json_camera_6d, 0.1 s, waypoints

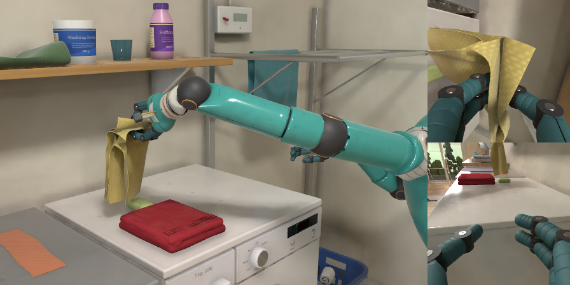R 290 51 1521, -82 29 -49, -56 -26 79, 39, tips 0 -28 145, 12 28 146, -12 28 147. L -190 -38 1116, -64 28 72, -32 -94 8, 0, tips 0 10 147, 12 -7 148, -12 -8 148. Camera 1317, 0 -97 -23
{"right": {"position": [0.290, 0.051, 1.521], "rotation": [-0.103, -0.919, -0.381, -0.561, -0.263, 0.785], "gripper": 0.039, "thumb": [0.000, -0.028, 0.145], "index": [0.012, 0.028, 0.146], "middle": [-0.012, 0.028, 0.147]}, "left": {"position": [-0.190, -0.038, 1.116], "rotation": [-0.702, 0.177, -0.690, -0.321, -0.943, 0.085], "gripper": 0.000, "thumb": [0.000, 0.010, 0.147], "index": [0.012, -0.007, 0.148], "middle": [-0.012, -0.008, 0.148]}}

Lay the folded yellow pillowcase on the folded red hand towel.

{"right": {"position": [0.290, 0.051, 1.521], "rotation": [-0.106, -0.918, -0.382, -0.561, -0.262, 0.785], "gripper": 0.039, "thumb": [0.000, -0.029, 0.145], "index": [0.012, 0.027, 0.146], "middle": [-0.012, 0.027, 0.146]}, "left": {"position": [-0.180, -0.023, 1.115], "rotation": [-0.702, 0.179, -0.689, -0.313, -0.947, 0.073], "gripper": 0.000, "thumb": [0.000, -0.008, 0.138], "index": [0.012, 0.007, 0.141], "middle": [-0.012, 0.005, 0.141]}}
